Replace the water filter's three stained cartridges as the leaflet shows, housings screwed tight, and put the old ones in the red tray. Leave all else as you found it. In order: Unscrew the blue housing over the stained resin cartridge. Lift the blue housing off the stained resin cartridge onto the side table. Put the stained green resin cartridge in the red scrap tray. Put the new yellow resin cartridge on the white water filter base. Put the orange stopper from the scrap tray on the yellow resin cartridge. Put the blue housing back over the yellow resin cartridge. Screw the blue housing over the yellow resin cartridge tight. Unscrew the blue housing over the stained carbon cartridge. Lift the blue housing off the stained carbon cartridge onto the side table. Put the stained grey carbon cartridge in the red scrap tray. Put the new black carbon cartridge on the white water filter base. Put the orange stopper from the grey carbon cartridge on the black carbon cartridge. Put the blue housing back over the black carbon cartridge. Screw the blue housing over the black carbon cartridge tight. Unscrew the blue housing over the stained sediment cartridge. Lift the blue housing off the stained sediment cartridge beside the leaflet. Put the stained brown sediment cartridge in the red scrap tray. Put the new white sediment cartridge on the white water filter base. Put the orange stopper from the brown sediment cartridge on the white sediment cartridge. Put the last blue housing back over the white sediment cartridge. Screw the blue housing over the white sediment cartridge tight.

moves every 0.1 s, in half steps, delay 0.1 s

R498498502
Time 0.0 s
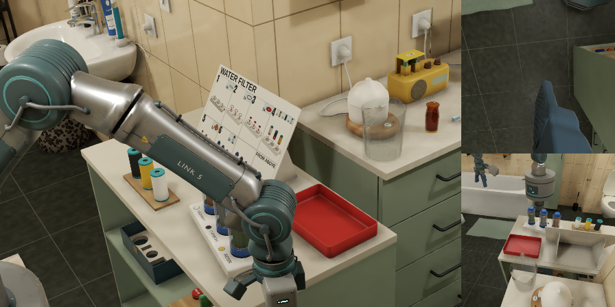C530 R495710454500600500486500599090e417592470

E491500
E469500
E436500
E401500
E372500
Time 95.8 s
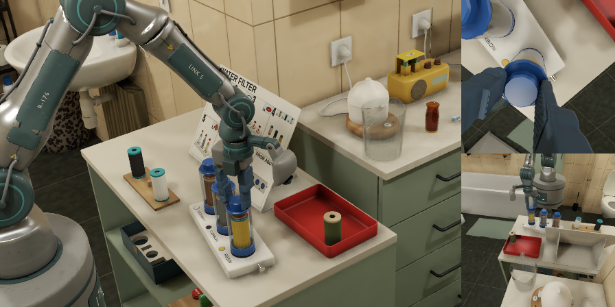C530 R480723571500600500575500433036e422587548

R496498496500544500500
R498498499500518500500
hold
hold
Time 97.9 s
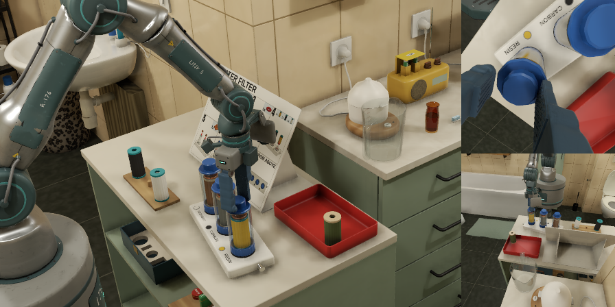C530 R479723579500600499537501593047e421588552

R477498502501380502500
R477498496500384502500
R482498491502402500500
R488498491502426501460
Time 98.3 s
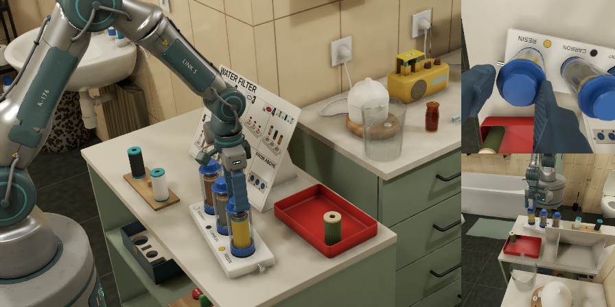C530 R475723579500600500459500591047e419586552

R493500492500458500460
R498498496500484500460
R499498497500498500460
R500498497500502500490
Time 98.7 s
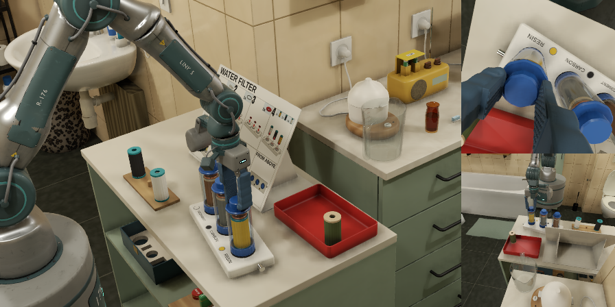C530 R474723578500600500442500582036e419586552

R500498497500502500490
R500498497500508500490
R504498498500538500500
R510498500500572500500
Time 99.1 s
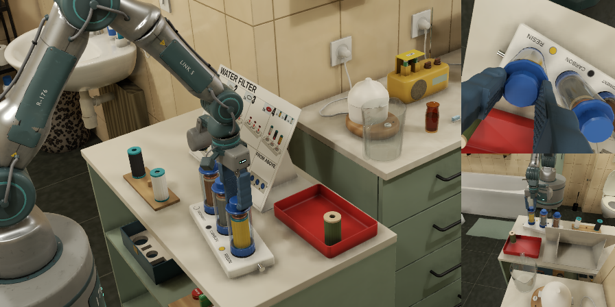C530 R475723578500600500451500587036e419586552

R514498499500602500500
R517498496500618500500
R517498493500626500500
R518496489500626500500
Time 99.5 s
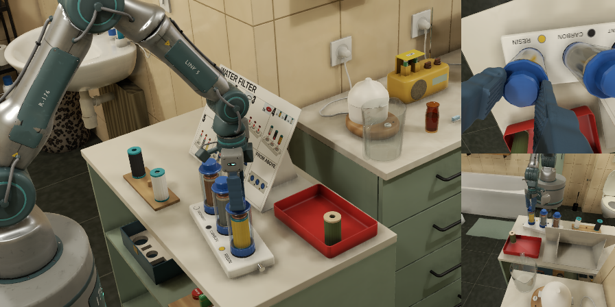C530 R478723579500600500527500596036e421588552

R515496487500626500500
R512496484499626498500
R508496482499626498500
R507496480498624499500
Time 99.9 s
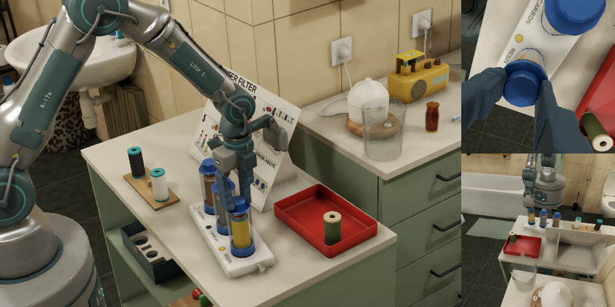C530 R481723576500600501592500540036e422588551

R502496479498624499500
R498496479498622500500
R495496484500604500500
R495496489500580500500
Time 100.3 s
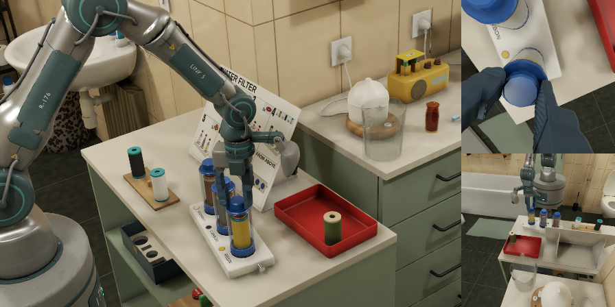C530 R481723572501600500592500460037e422587549

R495496493499546503500
hold
R499496498500508500500
hold
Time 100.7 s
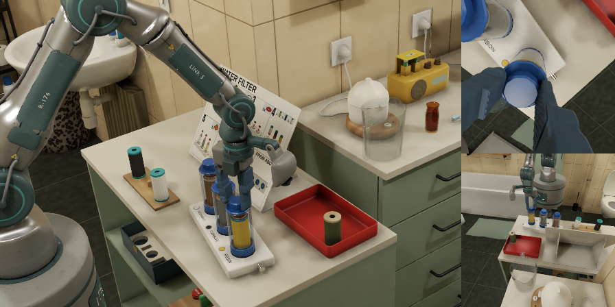C530 R481723572500600500583500444036e422587549

hold
R499496498500504500517
hold
hold
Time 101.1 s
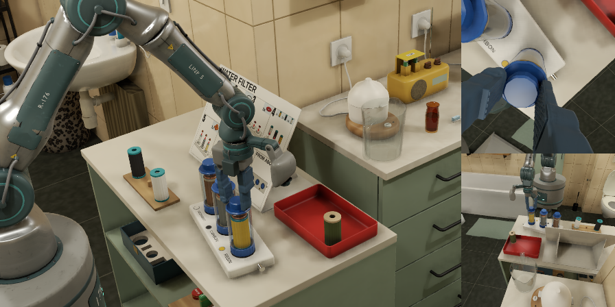C530 R481723572500600500582500443046e422587549

hold
hold
hold
R499470498
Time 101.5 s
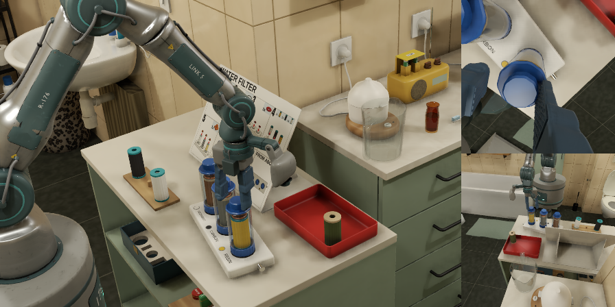C530 R481723572500600500582500442054e422587549

R498444501
R489434525500504500500
R477446553501510502500
R468464582500512500500
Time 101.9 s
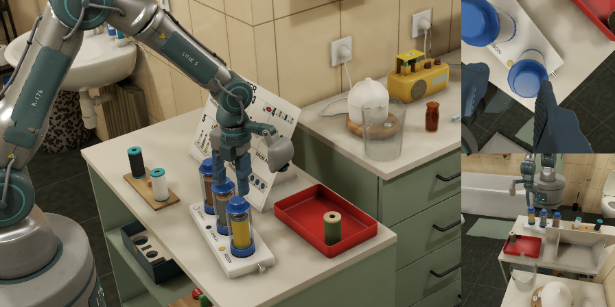C530 R479712577500600500580500440054e415583549

R465478592500512500500
R467500577500510500500
R475514552501508502500
R487514525
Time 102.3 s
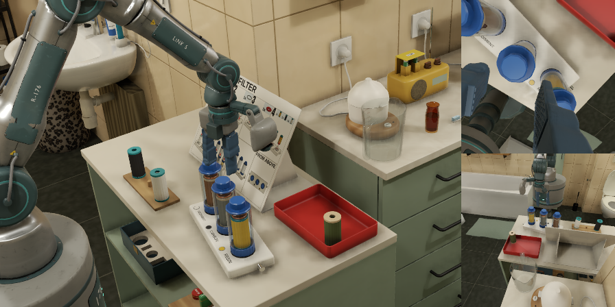C530 R473712592500600499575499434054e412583555

hold
hold
hold
hold
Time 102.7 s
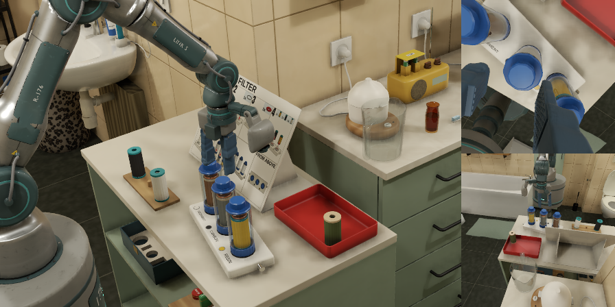C530 R473712594500600500575500433054e413584556

R497518500
R497538503
R496548501
R499542499
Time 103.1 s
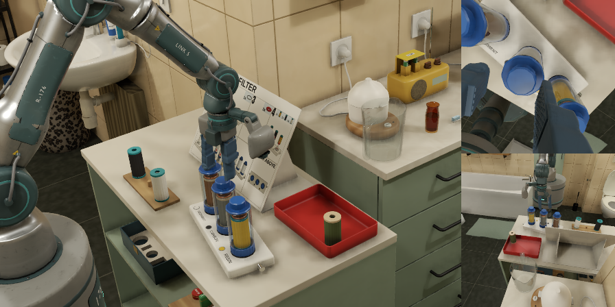C530 R472719594500600500575500433054e416586558

R496530498
R494516502
hold
hold
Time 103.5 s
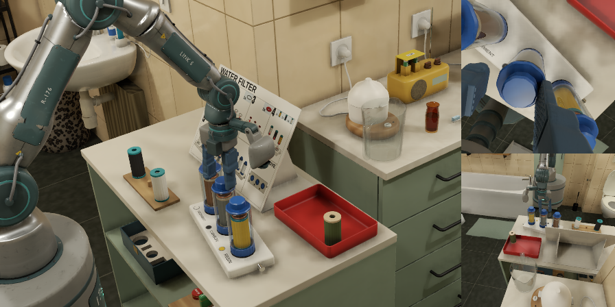C530 R472723595500600500575500433054e418588560

R497498497
R497498497500500500460
R497498497500500500460
R499498499500500500460
R499498499500500500463
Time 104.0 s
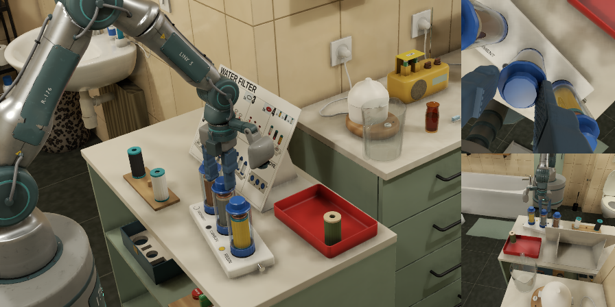C530 R472724595500600500575500433037e418588560

hold
R499498499
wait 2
R501496504500464500500
R502496509500426500500
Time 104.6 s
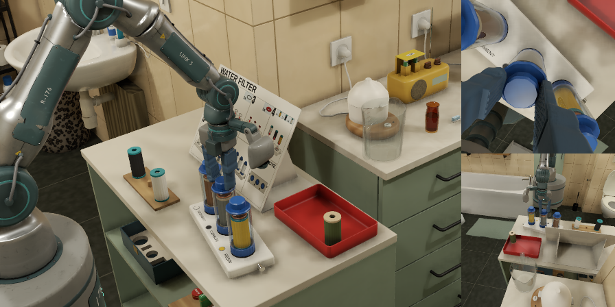C530 R472724595500600500580500440036e418589560

R504496515500396500500
R502496517502386499500
R497496518502380499500
R493496517502378500500
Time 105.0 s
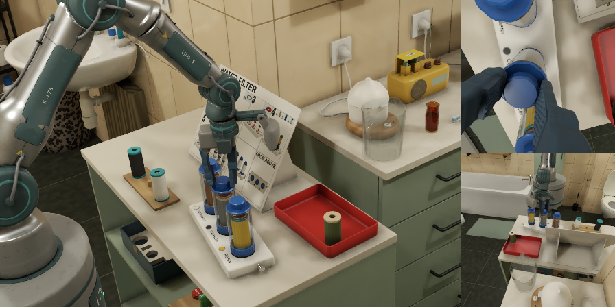C530 R473723598500600499599500513036e418590562

R490496515502378500500
R486496514502378501500
R484496511502378501500
R482496507501378501500
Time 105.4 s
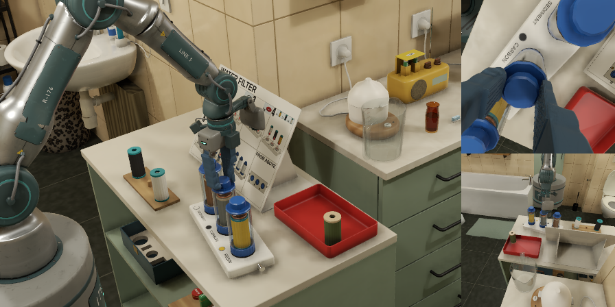C530 R470723602500600500554500584036e417589564

R481496503500378500500
R479496501500376500500
R479496497500376502500
R482494494500378502500
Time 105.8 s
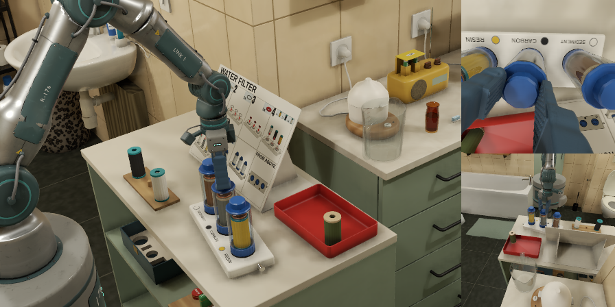C530 R467723602501600500470500595036e415588564

R484494491499378502500
R488492489500376500500
R489492485500376500500
R491494484500378500500
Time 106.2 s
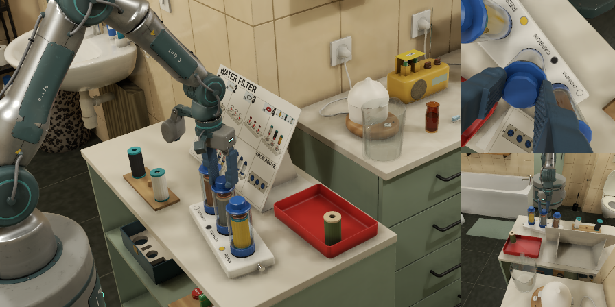C530 R464723599500600500408500538036e413587562

R495494483500378500500
R499492484500376500500
R505492484500376498500
R508492486499376498500
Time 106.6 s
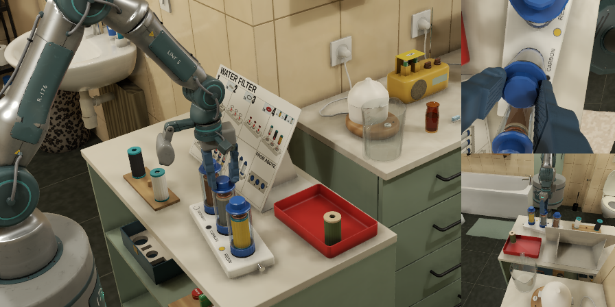C530 R464723595499600500411500454036e413586560

R510494489499376497500
R512494492500376497500
R513494497500378497500
R513494500501380497500
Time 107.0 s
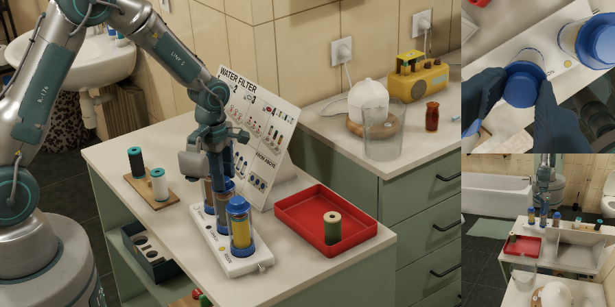C530 R467723593499600500478500403036e415586559

R511494502502398498500
R508494504502422500500
R504494503502456500500
hold
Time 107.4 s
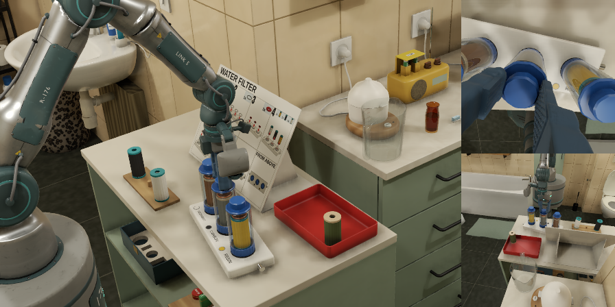C530 R470723593500600500534500406036e416587559

hold
hold
R495496502501500498514
R495496502501500498511
hold
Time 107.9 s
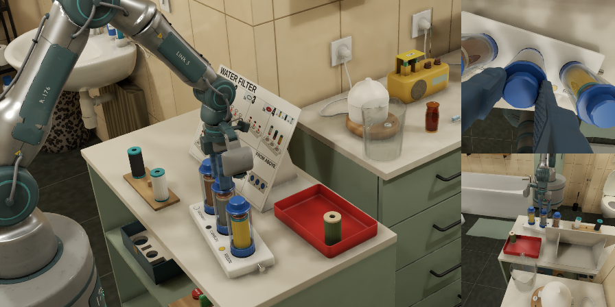C530 R470723593500600500535499406036e416587559

hold
hold
hold
R494496498502522501500
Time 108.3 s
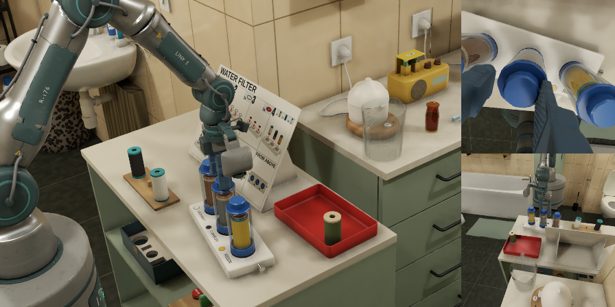C530 R470723593500600500535499406048e416587559

R489496494502556501500
R483496493502590501500
R478496496500612500500
R476498502500622500500
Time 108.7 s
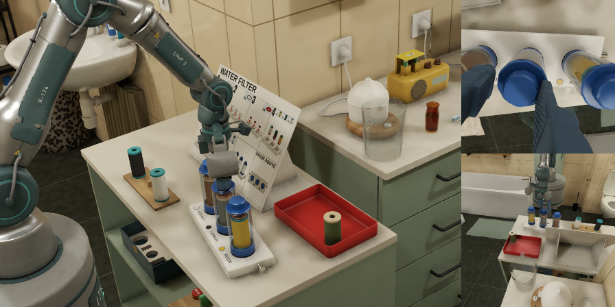C530 R468723593500600500491500400048e415586559

R477498509500624500500
R480496513501626502500
R485496516501626502500
R487496518500624500500
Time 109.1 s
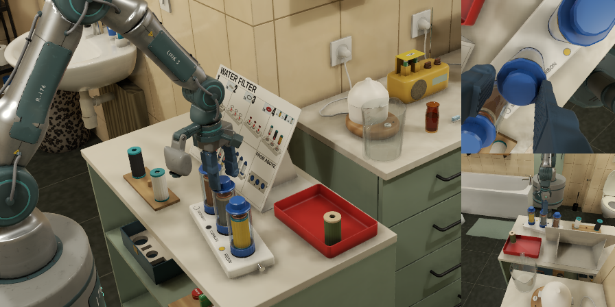C530 R464723595500600500417500444048e413585560

R491498520500624500500
R499498520502624501500
R505498520502624500500
R509498519500624500500
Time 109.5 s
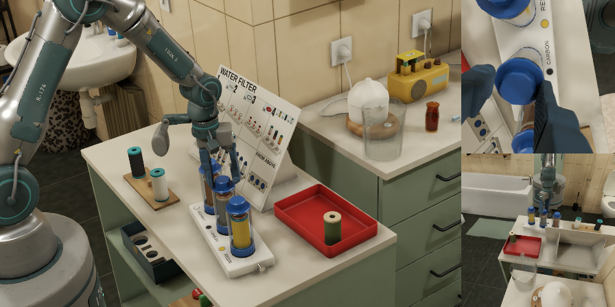C530 R463723600500600500404500528048e413586562

R513498516500626500500
R516496513502626499500
R520496507501624499500
R521496503503624499500
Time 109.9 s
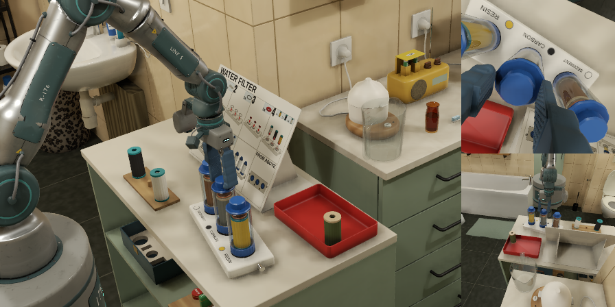C530 R466723603500600499461501592048e415588564

R521498498502624501500
R519496493500624500500
R518496487500624498500
R516496485499612498500
